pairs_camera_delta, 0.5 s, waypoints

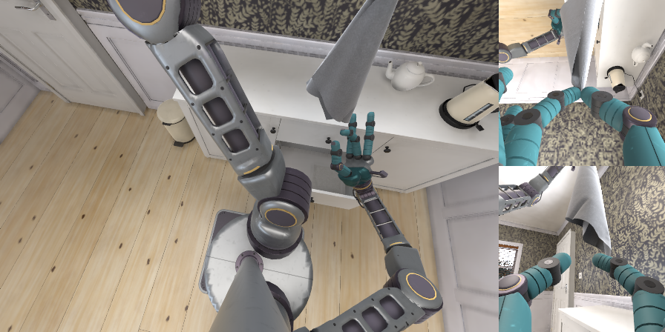R 354 -99 777, -57 -67 -47, 62 -73 29, 36, tips 0 -33 232, 37 164 206, 0 30 234, -37 164 206. L 267 -389 319, 48 44 76, 25 -90 36, 0, tips 0 13 232, 37 -124 232, 0 -14 236, -37 -124 232. Camera 1738, 0 -37 -93

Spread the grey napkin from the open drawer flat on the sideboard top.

R: position x=-11 y=-2 z=-3 rotation rx=-0.1 ry=+0.1 rz=-0.1 grip=-1 thumb thumb_x=+0 thumb_y=+0 thumb_z=+0 index index_x=+0 index_y=+0 index_z=-1 middle middle_x=+0 middle_y=+0 middle_z=+0 ring ring_x=+0 ring_y=+0 ring_z=-1 | L: position x=-1 y=-3 z=-19 rotation rx=+0.0 ry=-2.1 rz=-5.7 grip=+1 thumb thumb_x=+0 thumb_y=-13 thumb_z=-5 middle middle_x=+0 middle_y=+21 middle_z=-9
